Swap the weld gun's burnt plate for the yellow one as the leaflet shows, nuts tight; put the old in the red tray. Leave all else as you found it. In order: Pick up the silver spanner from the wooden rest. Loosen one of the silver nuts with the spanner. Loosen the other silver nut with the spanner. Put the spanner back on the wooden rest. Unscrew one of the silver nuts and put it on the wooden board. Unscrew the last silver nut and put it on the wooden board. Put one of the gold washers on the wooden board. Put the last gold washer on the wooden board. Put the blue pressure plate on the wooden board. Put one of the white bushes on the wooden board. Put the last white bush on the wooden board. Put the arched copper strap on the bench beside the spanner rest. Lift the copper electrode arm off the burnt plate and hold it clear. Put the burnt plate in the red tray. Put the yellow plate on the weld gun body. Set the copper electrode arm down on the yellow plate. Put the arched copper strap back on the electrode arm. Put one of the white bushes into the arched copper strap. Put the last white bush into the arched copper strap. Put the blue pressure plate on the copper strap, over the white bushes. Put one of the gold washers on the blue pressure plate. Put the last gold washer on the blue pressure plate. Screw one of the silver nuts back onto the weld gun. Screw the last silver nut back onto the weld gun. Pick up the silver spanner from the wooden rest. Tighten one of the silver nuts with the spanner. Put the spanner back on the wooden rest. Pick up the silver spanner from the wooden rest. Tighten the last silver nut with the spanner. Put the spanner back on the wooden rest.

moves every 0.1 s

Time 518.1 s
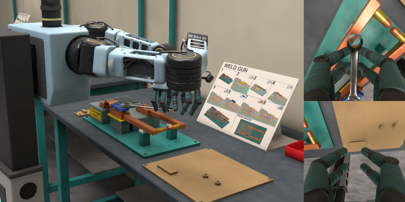C516 R526607588484598492545500410025t519479631i519521632m481520631r481480631e518559518 L510624651498600501461500408012t519514630i519487631m481486631r481513631e443556682

L487499502
L487499501
L488499498500501500500m499528484r499473484
L489499492500503500500
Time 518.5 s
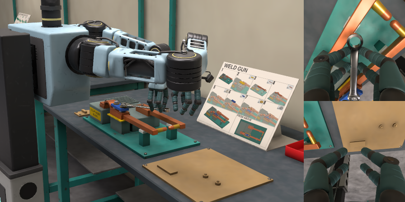C516 R526607588484598492545500410025t519479631i519521632m481520631r481480631e518559518 L506625651498600501461500408012t519514630i519487631m481486631r481513631e440555686

L492499490t500486495i499528485m499528484r499473484
L495499492500502501500
L496499494
hold
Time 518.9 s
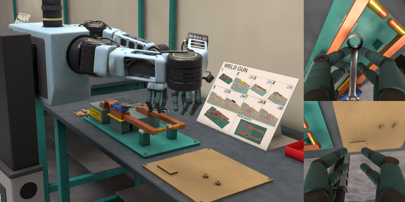C516 R527607588484598492545500410025t519479631i519521632m481520631r481480631e518559518 L505625650497600501459500409012t519514630i519487631m481486631r481512630e440555686

hold
hold
L495498494500502500500
L495498493500503500500
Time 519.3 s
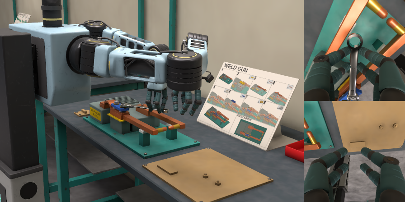C516 R527607588484598492545500410025t519479631i519521632m481520631r481480631e518559517 L505625650498600502458500409012t519514630i519486631m481485631r481512630e440555686

hold
Lr500475486
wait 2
L495498494499501501500
L495498493
hold
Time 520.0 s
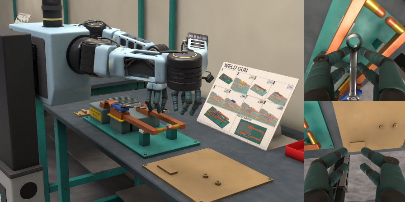C516 R527607588484598492545500410025t519479631i519521632m481520631r481480631e518559517 L505625649498600502456500410012t519513630i519486631m481485631r481512630e440555686

hold
hold
L495499493500502500500
L494499492
L495499493500502501500
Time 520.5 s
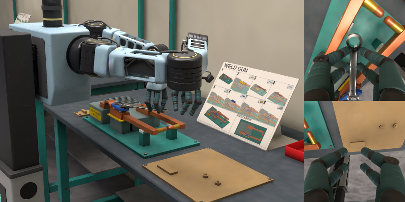C516 R527607588484598492545500410025t519479631i519521632m481520631r481480631e518559517 L505625649498600502455501411012t519513630i519486631m481485631r481512630e440555686

L495498494
L495498494499501501500
hold
hold
